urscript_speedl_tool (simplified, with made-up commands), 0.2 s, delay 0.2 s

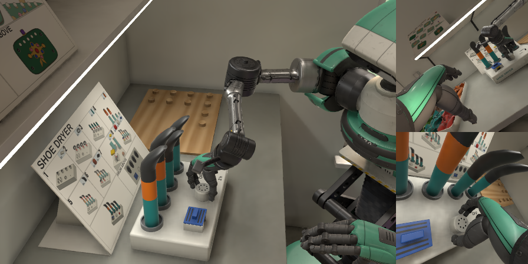R 18 725 841, 0 100 0, -62 0 78, 54, tips 15 12 125, 23 81 126, 6 81 125, -10 41 65, -21 39 58. L 252 605 520, -59 79 18, 75 62 -24, 96, tips 15 12 123, 21 -106 124, 4 -106 125, -13 -107 122, -28 -104 102. Base. Camera 806, 0 54 84, 100 -1 0

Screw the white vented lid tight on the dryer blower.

right: speedl(in_tool([-0.003, -0.001, -0.001, 0.00, -0.01, -0.70]), a=5)
right: rq_move(112)
right: set_thumb([0.000, 0.000, 0.000])
right: set_index([0.000, 0.000, 0.000])
right: set_middle([0.000, 0.000, 0.000])
right: set_ring([0.000, 0.000, 0.000])
right: set_little([0.000, 0.000, 0.000])
left: speedl(in_tool([0.000, 0.000, 0.000, 0.00, 0.00, 0.00]), a=5)
left: rq_move(0)
left: set_thumb([0.000, 0.000, 0.000])
left: set_index([0.000, 0.000, 0.000])
left: set_middle([0.000, 0.000, 0.000])
left: set_ring([0.000, 0.000, 0.000])
left: set_little([0.000, 0.000, 0.000])
set_base([0.000, 0.000, 0.00])
